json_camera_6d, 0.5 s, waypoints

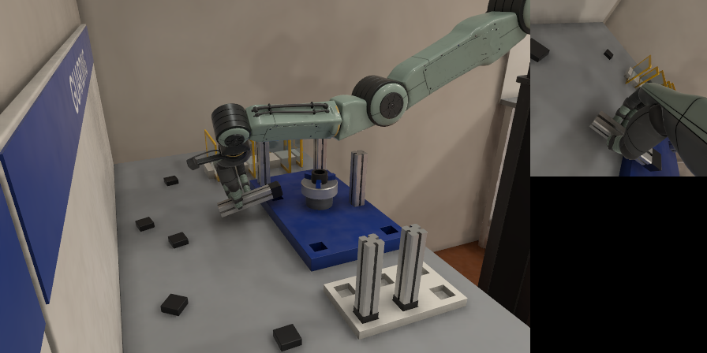R -73 55 1049, 22 86 45, -30 -38 87, 24, tips 21 34 148, 27 78 150, 5 77 150, -16 76 145. Base. Camera 532, -4 -91 -41
{"arm": {"position": [-0.073, 0.055, 1.049], "rotation": [-0.926, 0.333, -0.177, -0.304, -0.378, 0.875], "gripper": 0.024, "thumb": [0.021, 0.034, 0.148], "index": [0.027, 0.078, 0.150], "middle": [0.005, 0.077, 0.150], "ring": [-0.016, 0.076, 0.145]}, "base": [0.000, 0.000, 0.000]}

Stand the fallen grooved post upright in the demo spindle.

{"arm": {"position": [-0.075, 0.003, 1.026], "rotation": [-0.926, 0.334, -0.179, -0.305, -0.376, 0.875], "gripper": 0.009, "thumb": [0.020, 0.055, 0.141], "index": [0.027, 0.065, 0.146], "middle": [0.005, 0.070, 0.147], "ring": [-0.016, 0.074, 0.144]}, "base": [0.000, 0.000, 0.000]}
